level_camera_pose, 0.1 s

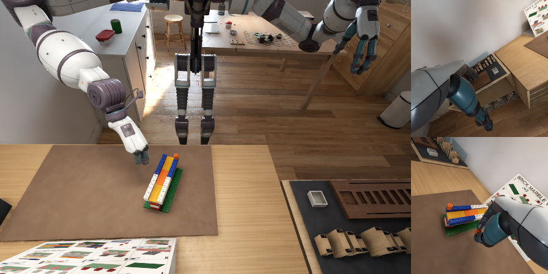R -198 611 430, 0 100 1, 56 0 -83, 2, tips 21 43 153, 24 75 155, 9 55 83. L 552 335 721, 0 100 0, -6 0 100, 119, tips 21 13 152, 30 -130 154, 6 -130 154. Base. Camera 748, 4 74 67, 100 -6 0
R451653357500600501556500417002t500500500i500500500m500500500 L638584430500600500494500600119t500500500i500500500m500500500 B500500500

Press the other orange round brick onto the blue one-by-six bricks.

R461651364501600501559500419000t500505499i501496499m500500501
